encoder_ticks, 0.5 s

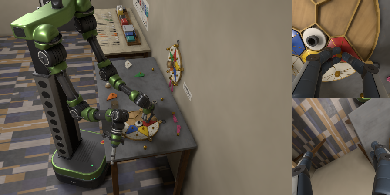R joints 20 17 102 -38 -101 -123, 520 -451 972, 0 0 -100, 0 100 0, 126, tips 0 -75 146, 12 74 147, -12 74 147. L joints -32 32 57 -40 -84 -96, 611 -28 842, -1 0 -100, 65 76 0, 0, tips 0 9 144, 12 -9 147, -12 -7 146. Torso joints 668. Base. Camera 839 -1263 2110, -15 75 -64, 97 23 4
2274,2247,3205,1615,902,646,126,0,-75,146,12,74,147,-12,74,147,1684,2408,2701,1597,1094,955,0,0,9,144,12,-9,147,-12,-7,146,668,0,0,2048

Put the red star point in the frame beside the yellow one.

2274,2247,3205,1615,902,646,126,0,-75,146,12,74,147,-12,74,147,1684,2411,2694,1596,1097,959,0,0,-4,138,12,3,141,-12,4,142,668,0,0,2048
